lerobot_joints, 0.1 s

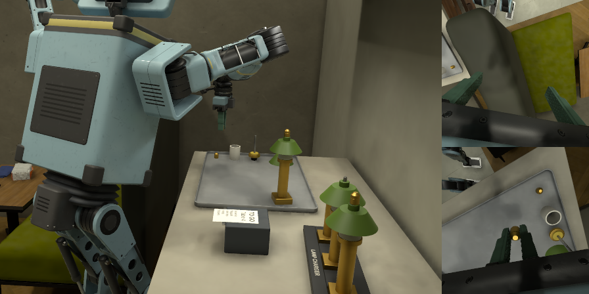R joints 129 31 -122 107 -77 66 -39, 458 -152 980, 1 0 -100, 96 29 0, 17. L joints 3 139 36 119 138 -78 46, 353 249 1212, 0 0 -100, 0 100 0, 110. Torso joints 471. Base. Camera -955 -1035 1382, 81 51 -28, 54 -84 4
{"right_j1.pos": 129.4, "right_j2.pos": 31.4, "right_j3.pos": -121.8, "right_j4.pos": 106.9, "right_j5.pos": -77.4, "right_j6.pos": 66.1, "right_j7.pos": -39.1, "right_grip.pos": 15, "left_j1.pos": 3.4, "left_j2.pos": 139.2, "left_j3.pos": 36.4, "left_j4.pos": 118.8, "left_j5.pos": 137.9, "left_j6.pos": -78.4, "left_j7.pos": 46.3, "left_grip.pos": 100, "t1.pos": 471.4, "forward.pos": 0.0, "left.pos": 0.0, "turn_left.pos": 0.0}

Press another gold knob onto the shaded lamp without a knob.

{"right_j1.pos": 133.4, "right_j2.pos": 38.6, "right_j3.pos": -122.6, "right_j4.pos": 110.2, "right_j5.pos": -75.9, "right_j6.pos": 68.9, "right_j7.pos": -38.5, "right_grip.pos": 0, "left_j1.pos": 3.5, "left_j2.pos": 139.2, "left_j3.pos": 36.5, "left_j4.pos": 118.8, "left_j5.pos": 137.9, "left_j6.pos": -78.5, "left_j7.pos": 46.4, "left_grip.pos": 100, "t1.pos": 471.2, "forward.pos": 0.0, "left.pos": 0.0, "turn_left.pos": 0.0}
